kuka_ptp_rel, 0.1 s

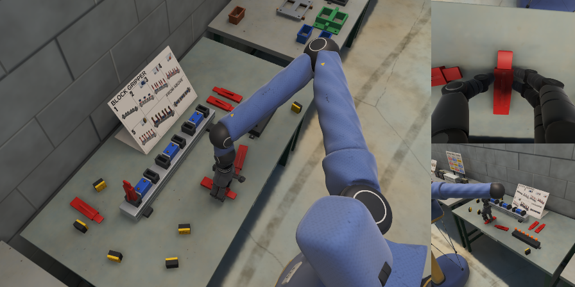R joints 101 64 -125 129 -67 -12 62, 516 -379 32, -1 0 -100, 0 100 0, 34, tips 0 -28 176, 15 29 178, -15 29 178. Torso joints 730. Base. Camera 198 259 1379, 28 -50 -82, -87 -49 0

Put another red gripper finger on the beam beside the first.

PTP_REL {A1 2.11, A2 1.04, A3 0.87, A4 0.52, A5 -0.94, A6 2.75, A7 0.96}
GRIP(19.0)
SET_torso({t1 -1.0})
